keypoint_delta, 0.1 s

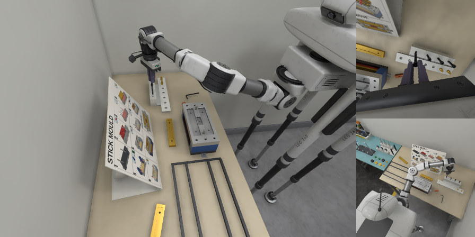R -108 535 751, 0 100 0, -63 0 78, 12. Base. Camera 1564, 4 74 67, 100 -5 0

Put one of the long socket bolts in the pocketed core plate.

R520492489493500511506500490 B500500500
